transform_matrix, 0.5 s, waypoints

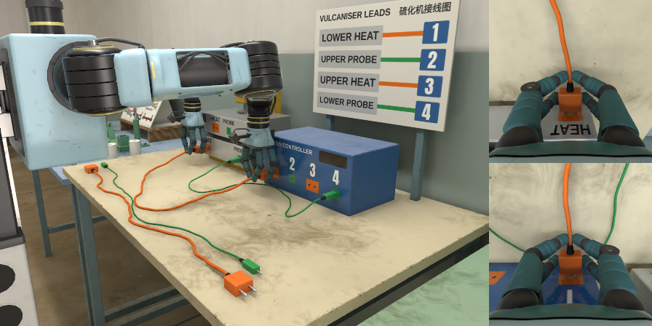R 525 -53 49, -2 0 -100, 0 100 0, 2, tips 19 -9 132, 19 9 132, -19 23 131, -19 -23 131. L 525 314 53, -3 1 -100, 2 100 1, 2, tips 19 8 132, 19 -10 132, -19 -23 131, -19 23 131. Base. Camera -109 -878 375, 56 78 -27, 81 -59 -1
right matrix: -1.000 -0.004 -0.023 0.525 -0.004 1.000 -0.002 -0.053 0.023 -0.002 -1.000 0.049; gripper: 0.002; thumb: 0.019 -0.009 0.132; index: 0.019 0.009 0.132; middle: -0.019 0.023 0.131; ring: -0.019 -0.023 0.131
left matrix: -0.999 0.017 -0.028 0.525 0.017 1.000 0.012 0.314 0.028 0.011 -1.000 0.053; gripper: 0.002; thumb: 0.019 0.008 0.132; index: 0.019 -0.010 0.132; middle: -0.019 -0.023 0.131; ring: -0.019 0.023 0.131
base: 0.000 0.000 0.000

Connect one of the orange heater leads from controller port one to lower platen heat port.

right matrix: -1.000 -0.004 -0.023 0.530 -0.004 1.000 -0.002 -0.052 0.023 -0.002 -1.000 0.050; gripper: 0.000; thumb: 0.019 0.017 0.117; index: 0.019 -0.027 0.107; middle: -0.019 -0.014 0.113; ring: -0.019 0.014 0.112
left matrix: -1.000 0.016 -0.027 0.528 0.016 1.000 0.012 0.314 0.027 0.012 -1.000 0.054; gripper: 0.000; thumb: 0.019 -0.018 0.116; index: 0.019 0.025 0.108; middle: -0.019 0.012 0.113; ring: -0.019 -0.013 0.113
